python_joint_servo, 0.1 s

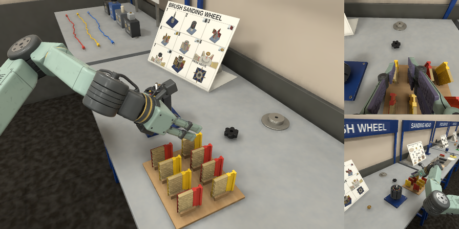R joints -60 105 73 132 116 82 -79, 743 -46 983, 76 4 -65, 4 -100 -1, 28. Torso joints 597. Base. Camera 500 -479 1396, 33 73 -60, 90 -43 -2
arm.servo_j([-1.045, 1.826, 1.278, 2.297, 2.030, 1.430, -1.385])
arm.gripper.move(0.028)
torso.move(0.597)
base.move(0.000, 0.000, 0.000)

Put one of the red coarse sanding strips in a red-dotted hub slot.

arm.servo_j([-0.986, 1.816, 1.312, 2.290, 2.061, 1.413, -1.401])
